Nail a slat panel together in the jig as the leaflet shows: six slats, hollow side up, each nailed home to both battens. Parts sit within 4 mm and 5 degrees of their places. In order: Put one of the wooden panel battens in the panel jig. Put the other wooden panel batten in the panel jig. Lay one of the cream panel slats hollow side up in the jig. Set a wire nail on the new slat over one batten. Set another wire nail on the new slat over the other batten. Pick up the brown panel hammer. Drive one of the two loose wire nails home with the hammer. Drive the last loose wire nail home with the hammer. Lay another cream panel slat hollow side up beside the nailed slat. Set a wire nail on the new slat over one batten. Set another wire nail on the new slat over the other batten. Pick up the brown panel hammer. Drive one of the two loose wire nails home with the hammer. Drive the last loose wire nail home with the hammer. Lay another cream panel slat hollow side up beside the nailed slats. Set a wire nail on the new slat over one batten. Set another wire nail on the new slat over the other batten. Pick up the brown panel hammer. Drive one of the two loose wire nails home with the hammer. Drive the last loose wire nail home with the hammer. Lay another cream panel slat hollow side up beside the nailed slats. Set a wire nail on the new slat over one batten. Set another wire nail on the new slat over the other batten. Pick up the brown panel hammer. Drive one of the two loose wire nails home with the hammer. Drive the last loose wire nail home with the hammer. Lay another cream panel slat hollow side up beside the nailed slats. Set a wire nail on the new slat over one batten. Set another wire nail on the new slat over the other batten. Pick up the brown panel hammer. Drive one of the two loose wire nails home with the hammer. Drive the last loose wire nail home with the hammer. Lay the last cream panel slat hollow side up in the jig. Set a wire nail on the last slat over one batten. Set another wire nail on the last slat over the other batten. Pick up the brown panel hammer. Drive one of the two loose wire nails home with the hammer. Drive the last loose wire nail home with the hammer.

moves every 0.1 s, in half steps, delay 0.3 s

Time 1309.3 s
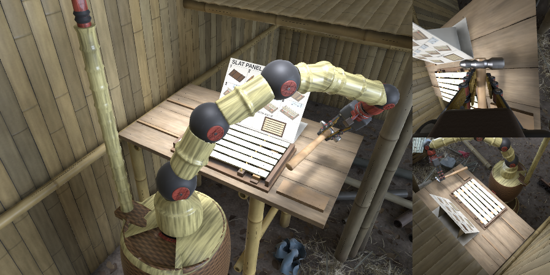C538 R618699511461583539560555443024e547609454

R385478516523502525500
R386478520524500524500
R386480520524500524500
R386478520524500524500
R385478519524500524500
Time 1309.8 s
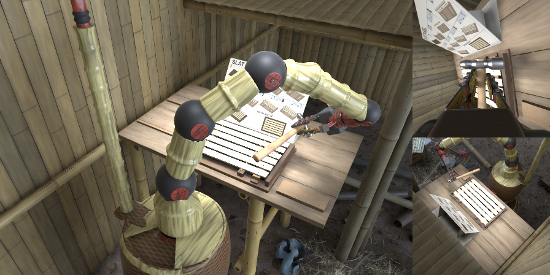C538 R588692513446560558542580457024e536600449

R385478519524502524500
R385480519524502524500
R386480517524500524500e471502506
R386482514524500524500e472504507
R384482510521500521500e469502508
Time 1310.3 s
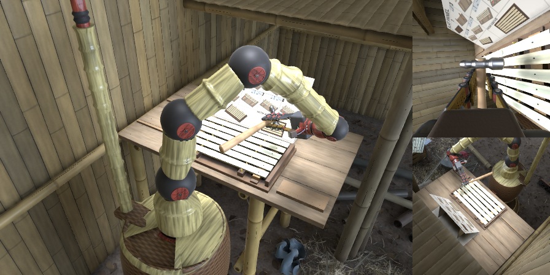C538 R559688518437534570524594475024e525596448

R384482507519500517500e466496508
R384484502518498513500e465494506
R384486499516498512500e462494507
R385488497513498512500e461494505
R384488496512498511500e461496505
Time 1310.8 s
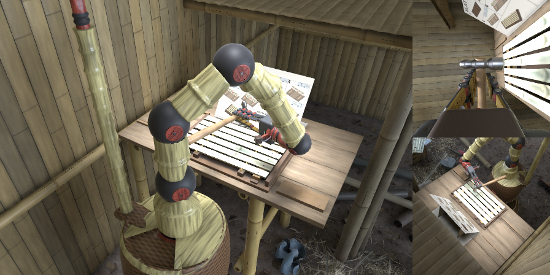C538 R529684522434508575506600494024e515595448

R385488494512498511500e462498507
R386488493515498510500e464500508
R389488493515498510500e465506509
R393488494512498511500e468506512
R413490493509498508500
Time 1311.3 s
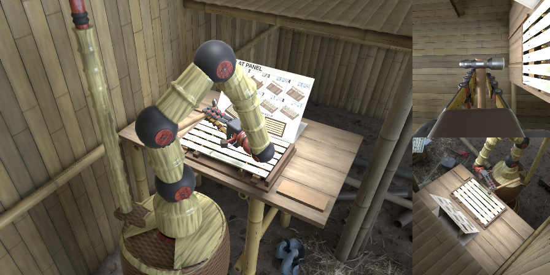C538 R499681522434493575497600506024e503593449

R443492492507500507500
R471494493
hold
hold
hold
